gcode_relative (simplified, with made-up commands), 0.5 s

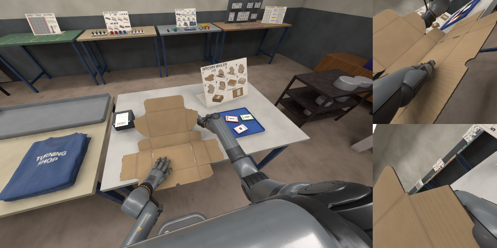R 650 -115 912, 11 98 -14, 99 -12 0, 13, tips 16 32 123, 25 61 125, 6 61 125, -14 62 121. L 364 56 767, 18 -10 -98, -86 47 -20, 31, tips 58 -103 74, 34 -144 95, 6 -156 98, -22 -146 95. Base. Head -14 49. Camera 125 -20 1459, 64 -16 -75, -25 -97 0

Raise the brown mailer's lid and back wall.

T1 G91 G1 X-83.3 Y0.4 Z45.3 A-6.6 B0.7 C4.5 S13.3
T2 G91 G1 X0.0 Y0.0 Z0.0 A0.0 B0.0 C0.0 S15.3
T2 M100 (index) -0.1 0.3 -0.3
T2 M100 (middle) 0.0 4.0 3.9
T2 M100 (ring) 0.1 1.4 1.6
